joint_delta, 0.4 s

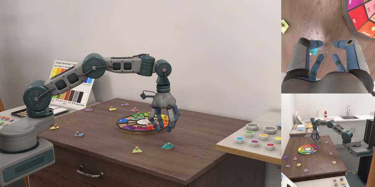R joints -17 64 58 46 0 76 -17, 580 -341 916, 1 0 -100, 87 -49 1, 50, tips 0 -35 158, 34 0 158, 0 34 158, -34 0 158. Torso joints 585. Base. Camera -853 -1314 1508, 77 59 -25, 60 -80 -5

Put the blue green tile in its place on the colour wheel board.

R522557505502510496451501t500500500i500500500m500500500r500500500 B500500500
